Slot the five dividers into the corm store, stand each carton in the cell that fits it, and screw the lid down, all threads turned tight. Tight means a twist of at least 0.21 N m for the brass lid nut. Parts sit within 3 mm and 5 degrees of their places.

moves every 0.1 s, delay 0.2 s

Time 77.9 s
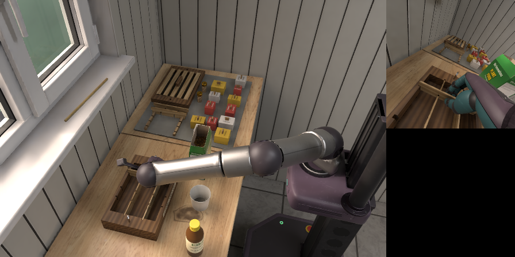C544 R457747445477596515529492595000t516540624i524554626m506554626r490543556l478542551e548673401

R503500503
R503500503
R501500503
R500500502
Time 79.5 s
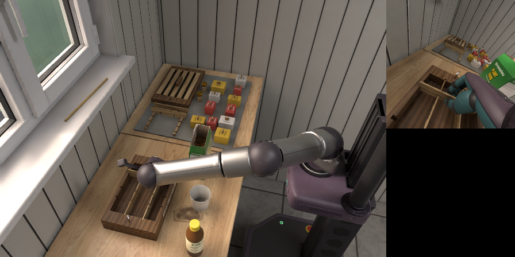C544 R457749445477596515529492595000t516540624i524554626m506554626r490543556l478542551e547673401

R503500501
R503500500
R502500499
R501500499
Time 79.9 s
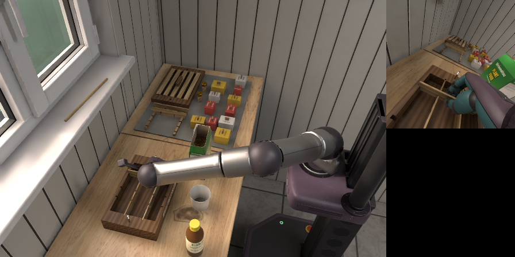C544 R458749445477596515528492596000t516539625i524553626m506553626r490543556l478542551e548673401

R500500499
R500500500
R501500501t500515494m500493496
hold
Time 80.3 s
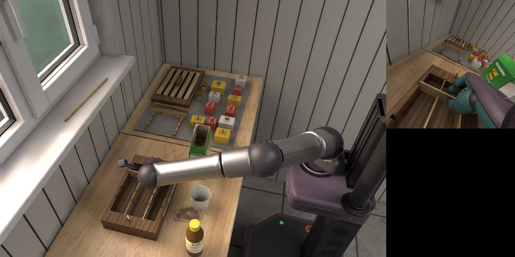C544 R458749445477596515528492596000t516539625i524553626m506553626r490543556l478542551e548673401

hold
hold
hold
R501499501
hold
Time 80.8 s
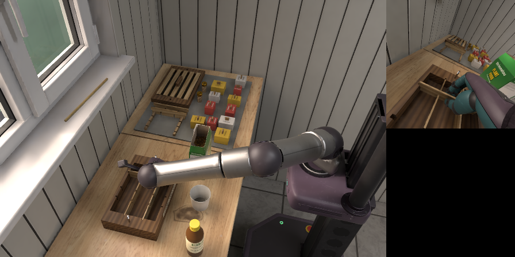C544 R458749445477596515528492596000t515539624i524553626m507553625r490543556l478542551e548673401

hold
R501500501
R501502501500500501500
R502505501501499502500
R502506500
R502507500501500502500
R502507501500500502500
